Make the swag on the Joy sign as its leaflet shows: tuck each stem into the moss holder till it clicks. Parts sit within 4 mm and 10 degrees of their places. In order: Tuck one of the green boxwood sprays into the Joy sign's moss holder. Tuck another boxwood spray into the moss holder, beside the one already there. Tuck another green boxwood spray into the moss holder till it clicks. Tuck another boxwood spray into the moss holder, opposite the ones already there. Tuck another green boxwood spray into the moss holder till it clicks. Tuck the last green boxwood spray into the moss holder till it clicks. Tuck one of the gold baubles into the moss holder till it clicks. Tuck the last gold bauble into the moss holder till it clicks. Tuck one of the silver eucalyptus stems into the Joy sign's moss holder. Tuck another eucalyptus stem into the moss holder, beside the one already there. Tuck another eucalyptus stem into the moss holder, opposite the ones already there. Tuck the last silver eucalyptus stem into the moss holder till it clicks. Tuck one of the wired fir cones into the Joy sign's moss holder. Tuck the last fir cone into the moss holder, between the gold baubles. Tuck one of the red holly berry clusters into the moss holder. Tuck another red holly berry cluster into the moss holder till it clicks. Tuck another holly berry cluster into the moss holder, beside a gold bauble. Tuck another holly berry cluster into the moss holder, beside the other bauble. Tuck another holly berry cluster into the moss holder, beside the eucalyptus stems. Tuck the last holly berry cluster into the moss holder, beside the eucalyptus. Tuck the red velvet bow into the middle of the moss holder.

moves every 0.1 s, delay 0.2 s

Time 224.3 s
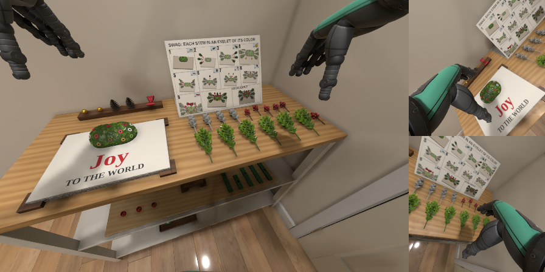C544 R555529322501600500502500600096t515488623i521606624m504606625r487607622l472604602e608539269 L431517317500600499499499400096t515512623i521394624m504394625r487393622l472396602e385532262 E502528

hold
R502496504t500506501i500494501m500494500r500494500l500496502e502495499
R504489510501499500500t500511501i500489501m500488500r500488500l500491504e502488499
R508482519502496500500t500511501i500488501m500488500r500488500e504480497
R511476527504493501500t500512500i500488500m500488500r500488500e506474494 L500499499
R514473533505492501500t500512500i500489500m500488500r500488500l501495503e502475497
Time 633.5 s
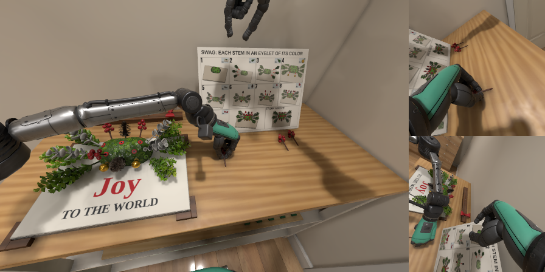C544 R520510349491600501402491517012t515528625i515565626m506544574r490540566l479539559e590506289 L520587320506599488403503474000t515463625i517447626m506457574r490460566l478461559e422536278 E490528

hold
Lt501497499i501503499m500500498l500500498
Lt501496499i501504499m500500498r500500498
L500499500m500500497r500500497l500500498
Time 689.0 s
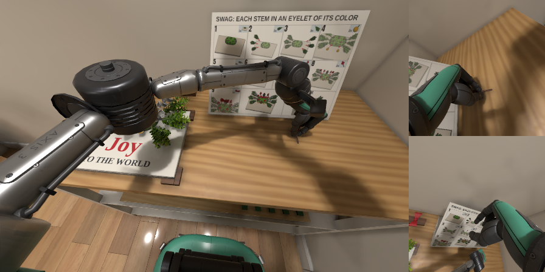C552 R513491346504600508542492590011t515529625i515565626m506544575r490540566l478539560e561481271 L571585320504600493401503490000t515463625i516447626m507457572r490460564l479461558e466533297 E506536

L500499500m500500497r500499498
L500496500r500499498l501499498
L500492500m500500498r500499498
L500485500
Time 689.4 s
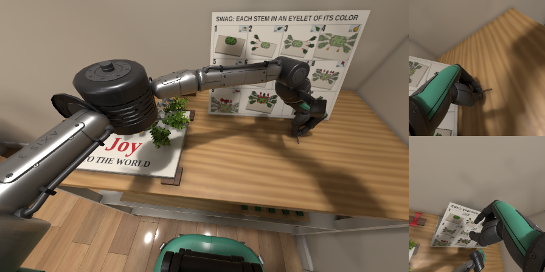C552 R513491346504600508542492590011t515529625i515565626m506544575r490540566l478539560e561481271 L571584320504600493401503490000t515462625i516447626m507457569r490459562l479460556e466533297 E506536

L500480500
L500480500
L500484499
L500491499
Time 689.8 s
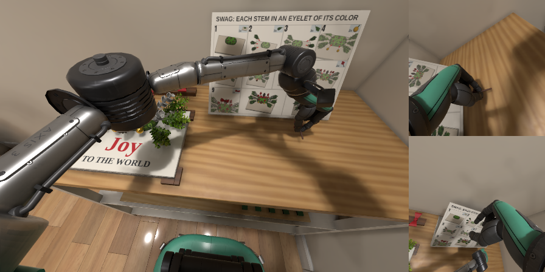C552 R513491346504600508542492590011t515529625i515565626m506544575r490540566l478539560e561481271 L571577321504600493401503490000t515462625i516447626m507457568r490459561l479460555e466530297 E506536

L500496500
L500499500
hold
hold
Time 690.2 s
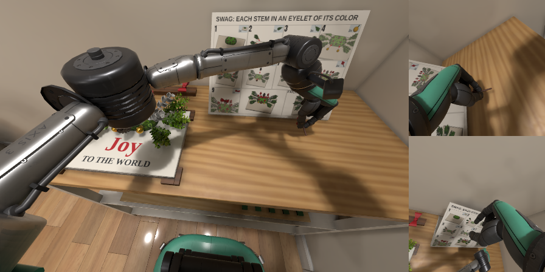C552 R513491346504600508542492590011t515529625i515565626m506544575r490540566l478539560e561481271 L571575321504600493401503490000t515462625i516447626m507457568r490459561l479460555e466529297 E506536

hold
L492494498
L482487495501498500500e479487506
L470480493503495500500e465478507
L462477490504492501500e458474505
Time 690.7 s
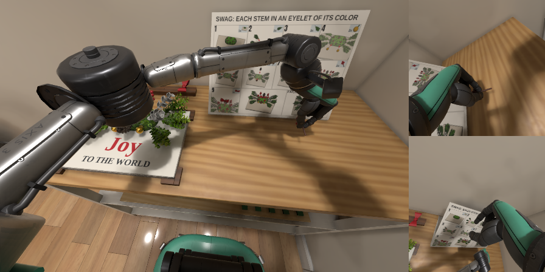C552 R513491346504600508542492590011t515529625i515565626m506544575r490540566l478539560e561481271 L566571319504600494401503488000t515462625i516447626m507457568r490459561l479460555e461526298 E506536

L458474488506488501500e454467500
L456475487508485502500
L456475488509483503500
L456476489509483504500
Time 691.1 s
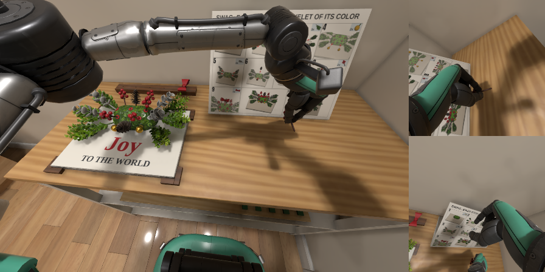C552 R513491346504600508542492590011t515529625i515565626m506544575r490540566l478539560e561481271 L551562315503600503404504474000t515462625i516448626m507457568r490459561l479460555e443513298 E506536

L456478490509483505500
L455480492509482506500e473469482
L454483494509482506500
L453485496509482506500
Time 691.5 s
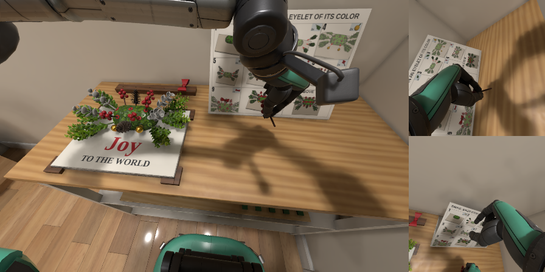C552 R513491346504600507542492590011t515529625i515565626m506544575r490540566l478539560e561481271 L530552311493598518414504448000t515462625i516448626m507457568r490459561l479460555e429501291 E506536

L452488498508482507500
L452490500508482508500e480484482
L451493501507482509500e482485482
L451495503507482509500e483489484
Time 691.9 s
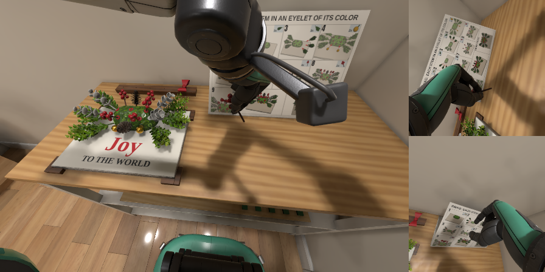C552 R513491346504600507542492590011t515529625i515565626m506544575r490540566l478539560e561481271 L509547310479594526430504429000t515462625i516448626m507457568r490459561l479460555e418493284 E506536

L451496505506482509500e484493486
L451498506506482509500e485496488
L451500508505482510500e487498490
L452501510505482510500e489499491
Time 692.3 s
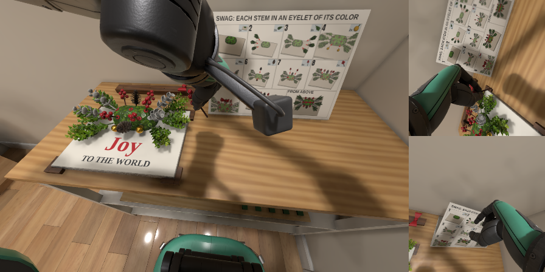C552 R513491346504600508542492590011t515529625i515565626m506544575r490540566l478539560e561481271 L491547311464590526447504415000t515462625i516448626m507457568r490459561l479460555e410491278 E506536

L452502511504482511500e490500492
L452503513504482511500e490501493
L453503515503482511500
L453504516503482511500
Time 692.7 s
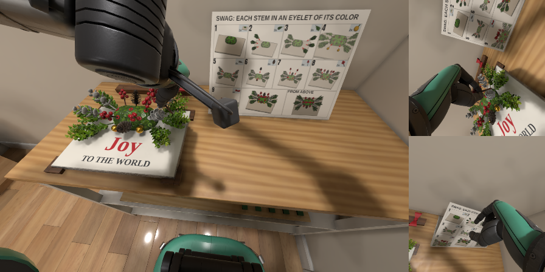C552 R513491346504600508542492590011t515529625i515565626m506544575r490540566l478539560e561481271 L468548315444581519472503404000t515462625i516448626m507457568r490459561l479460555e405491274 E506536

L454506518502482511500
L454507521501482511500e496506501
L455508523501482511500e499504502
L455509524501482511500e500505504
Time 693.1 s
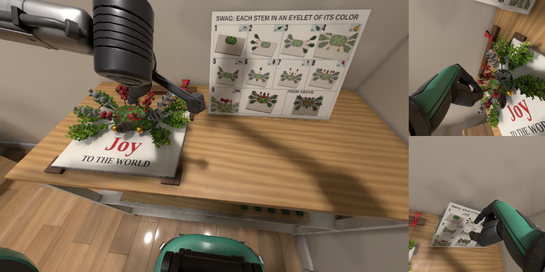C552 R513491346504600508542492590011t515529625i515565626m506544575r490540566l478539560e561481271 L450550321432573506494502400000t515462625i516448626m507457568r490459561l479460555e402494273 E506536

L454511526500484510500e499509505
L454512527499486509500e497509504
L458515525499491507500e493510501
L465516520500496504500e492510499
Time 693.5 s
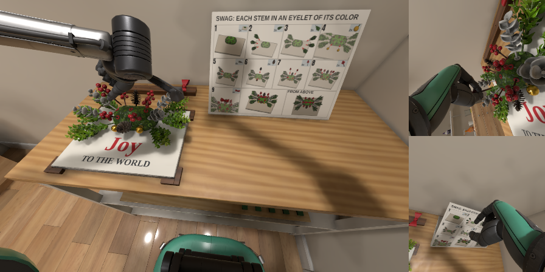C552 R513491346504600508542492590011t515529625i515565626m506544575r490540566l478539560e561481271 L429555332423562487518502402000t515462625i516448626m507457568r490459561l479460555e401497274 E506536

L481517512
L495515505
L501510501
hold
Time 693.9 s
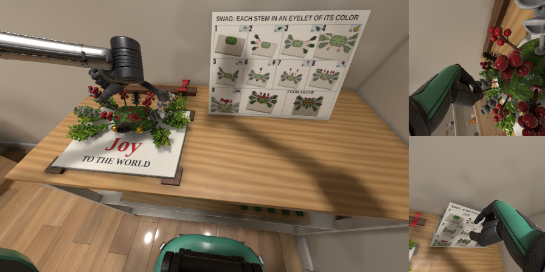C552 R513491346504600508542492590011t515529625i515565626m506544575r490540566l478539560e561481271 L422562336422561485520502402000t515462625i516448626m507457568r490459561l479460555e399501275 E506536

hold
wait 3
L502502500
L504504500
L503503500500499500500
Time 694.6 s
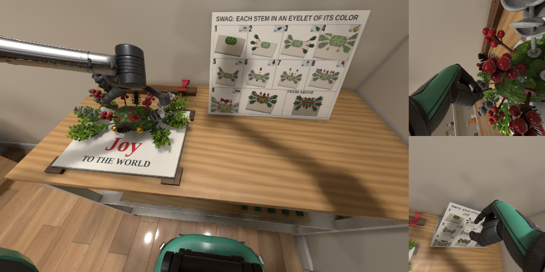C552 R513491346504600508542492590011t515529625i515565626m506544575r490540566l478539560e561481271 L422562336422560486520503402000t515462625i516448626m507457568r490459561l479460555e399501276 E506536

hold
hold
L500499500
hold
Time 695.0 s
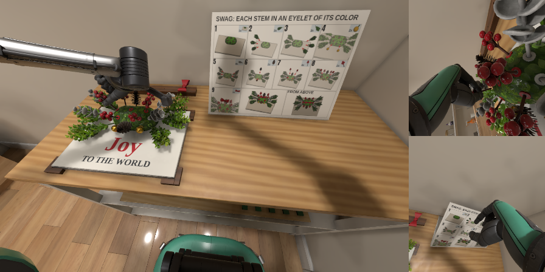C552 R513491346504600508542492590011t515529625i515565626m506544575r490540566l478539560e561481271 L423563336422560485521503402000t515462625i516448626m507457568r490459561l479460555e400501276 E506536

hold
L501500500
L501501500
L501501499
L501502499
L502502499
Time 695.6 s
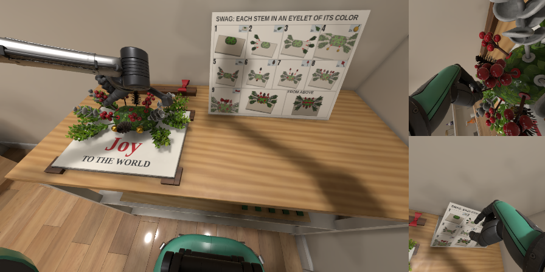C552 R513491346504600508542492590011t515529625i515565626m506544575r490540566l478539560e561481271 L423564336422560485521503402000t515462625i516448626m507457568r490459561l479460555e400501277 E506536

L502502500
L501501500
hold
hold
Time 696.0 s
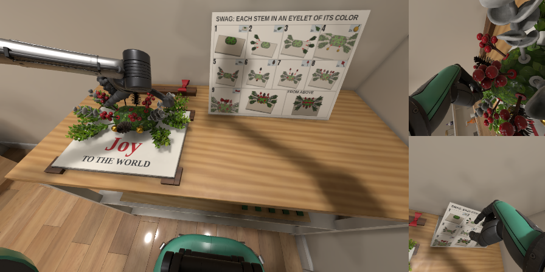C552 R513491346504600508542492590011t515529625i515565626m506544575r490540566l478539560e561481271 L424564336422560485521503402000t515462625i516448626m507457568r490459561l479460555e401502277 E506536

L500502499m500500499l500500499
L501505499r500500499
L502505499
L502504500
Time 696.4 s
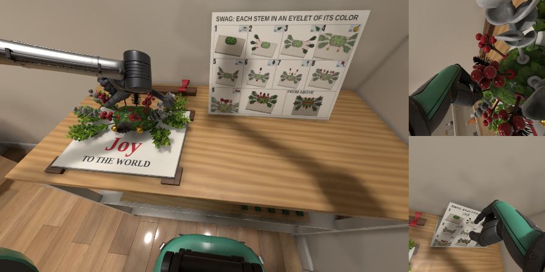C552 R513491346504600508542492590011t515529625i515565626m506544575r490540566l478539560e561481271 L424566336422560485521503402000t515462625i516448626m507457568r490459560l479460554e401502278 E506536

L502504500
L502504500
L502503499
L501503499
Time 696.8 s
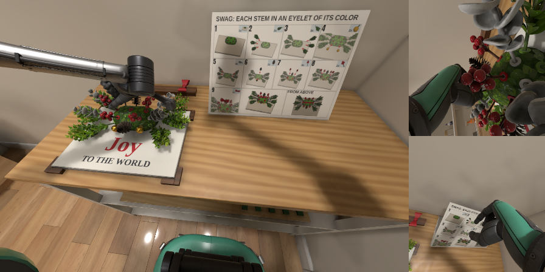C552 R513491346504600508542492590011t515529625i515565626m506544575r490540566l478539560e561481271 L425567336422560485521503402000t515462625i516448626m507457568r490459560l479460554e402503279 E506536

hold
hold
hold
hold
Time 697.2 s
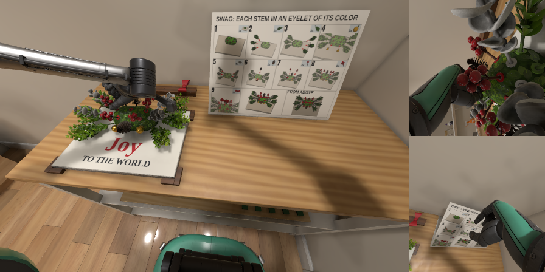C552 R513491346504600508542492590011t515529625i515565626m506544575r490540566l478539560e561481271 L425568336422560485521503402000t514463625i516447626m507457568r490459560l479460554e402503279 E506536

hold
L500500500
Lt502496499i501504499
Lt501499500i500501500
Lt500501500i500499500
Lt500501500
Lt500502500i500498500
Lt500502500i499496500
Lt500505500i498488501m500500501r500500501l500500501
Lt501504500i498486500m500500504r500500502l500500502
L500499500t501501499i499488499m500500505r500500503
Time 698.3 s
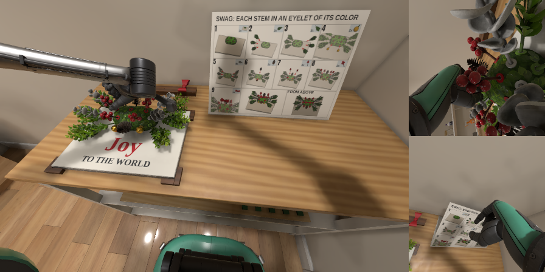C552 R513491346504600508542492590011t515529625i515565626m506544575r490540566l478539560e561481271 L425568336422560485521503402000t514466625i516446626m507457568r490459560l479460554e402503279 E506536

Lt501498500i500498498m500500504r499500503l500500502
L500499500i500502499
Lm499500502r500500502l500500502
Li500502500
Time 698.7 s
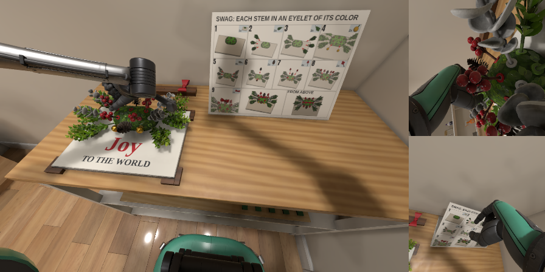C552 R513491346504600508542492590011t515529625i515565626m506544575r490540566l478539560e561481271 L425568336422560485521503402005t515467625i515438625m507457573r490459564l478460557e402503279 E506536

Lm500500501
Lr500501501l500501501
hold
Lr500501501
L501499500l501500501
L508493501
L517487503500501500500t500502500i500498500
L524481508500504498500t500508500i499492500e514489504
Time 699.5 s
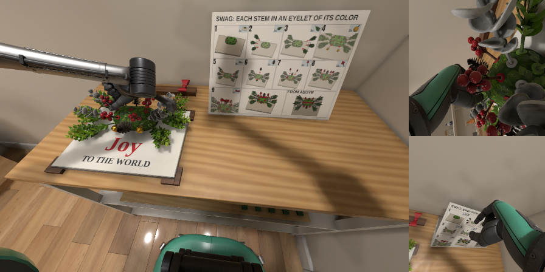C552 R513491346504600508542492590011t515529625i515565626m506544575r490540566l478539560e561481271 L426567336422560485521503402003t515466625i516440625m506457574r490460566l479461560e403502280 E506536

L527479513500508496500t500511500i499490500
L524481513501513494500
L517485511501517492500i500496500
L513488510500518491500
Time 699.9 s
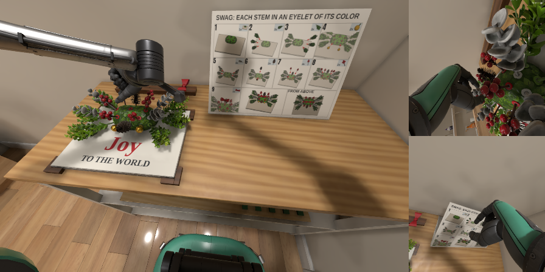C552 R513490346504600507542492590011t515529625i515565626m506544575r490540566l478539560e560481270 L435559340423563491513502401016t515475625i515432625m507457574r490460566l479461560e406498280 E506536

L512489511499518491500e479511489
L513490512499519492500
L513492512498519492500
L513493512498518492500
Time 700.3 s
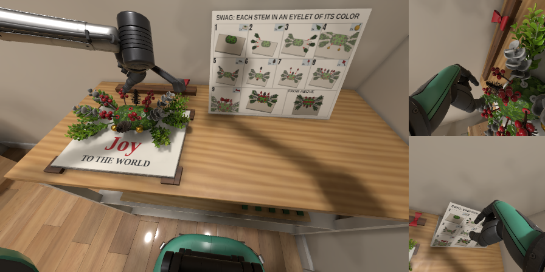C552 R513491346504600508542491590011t515529625i515565626m506544575r490540566l478539560e561481271 L442555346432572510488502401019t515477625i515429625m507457574r490460566l479461560e399501275 E506536

L513494513497518491500
L513495513496518492500
L513496514496518492500
L513498514496518492500
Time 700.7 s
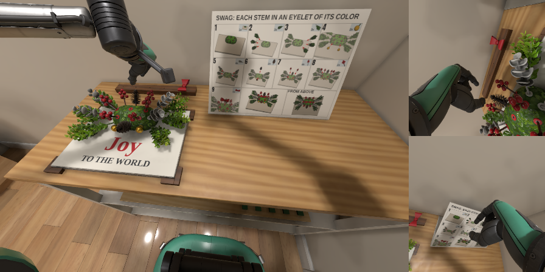C552 R513491346504600508542492590011t515529625i515565626m506544575r490540566l478539560e561481271 L448553352445580524462501408019t515477625i515429625m507457574r490460566l479461560e394504272 E506536

L513499514495519492500e497503498
L514499514495519493500e500502501
L514499515494518493500
L514502515493518494500
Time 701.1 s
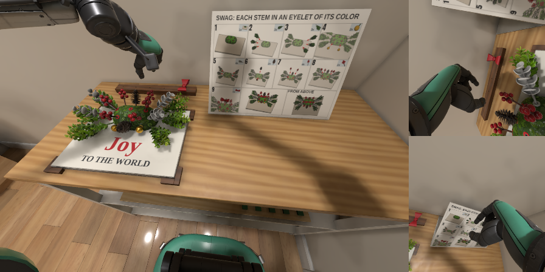C552 R513491346504600508542492590011t515529625i515565626m506544575r490540566l478539560e561481271 L454552358461587531439501421019t515477625i515429625m507457574r490460566l479461560e393506271 E506536

L513503515493518494500
L513505515493518494500
L513506514493518495500
L514507514493518496500
